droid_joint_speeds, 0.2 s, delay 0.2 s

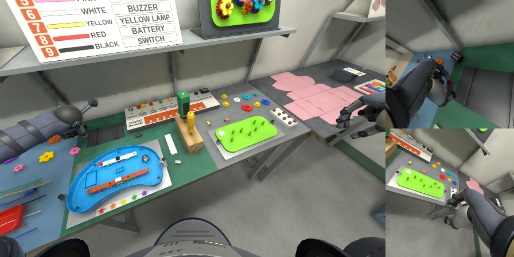R joints 121 104 -85 128 93 -87 19, 360 -419 266, 0 0 -100, 100 10 0, 19, tips 15 29 124, 24 64 125, 6 63 125, -10 40 66, -21 39 60. L joints 60 74 -71 102 39 -87 99, 508 515 40, 3 6 -100, -37 -92 -7, 2, tips 18 -34 106, 18 -58 108, 7 -44 66, -10 -42 59, -22 -41 54. Torso joints 603. Base. Head 0 49. Camera 128 0 532, 66 0 -75, 0 -100 0

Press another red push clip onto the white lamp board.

[0.00, 0.00, 0.01, 0.00, 0.01, -0.01, 0.00, 0.81, 0.000, 0.000, 0.000, 0.000, 0.000, 0.000, 0.000, 0.000, 0.000, 0.000, 0.000, 0.000, 0.000, 0.000, 0.000, 0.15, -0.22, -0.16, 0.54, 0.05, -0.59, 0.49, 1.00, 0.000, 0.000, 0.000, 0.000, 0.000, 0.000, 0.000, 0.000, 0.000, 0.000, 0.000, 0.000, 0.000, 0.000, 0.000, -0.002, 0.000, 0.000, 0.00, 0.00, 0.00]
